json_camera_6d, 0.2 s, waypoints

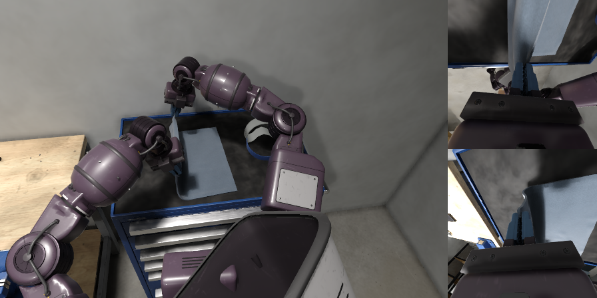R -173 -134 1059, -33 63 70, 93 11 35, 4. L -140 55 879, 27 55 79, 94 -32 -10, 4. Camera 805, 3 -69 -72
{"right": {"position": [-0.173, -0.134, 1.059], "rotation": [-0.146, -0.768, 0.624, 0.931, 0.106, 0.348], "gripper": 0.004}, "left": {"position": [-0.140, 0.055, 0.879], "rotation": [-0.196, -0.772, 0.604, 0.943, -0.318, -0.101], "gripper": 0.004}}

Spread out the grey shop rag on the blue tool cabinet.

{"right": {"position": [-0.211, -0.107, 1.078], "rotation": [-0.155, -0.749, 0.644, 0.933, 0.103, 0.345], "gripper": 0.000}, "left": {"position": [-0.175, 0.082, 0.898], "rotation": [-0.179, -0.755, 0.631, 0.967, -0.253, -0.027], "gripper": 0.000}}
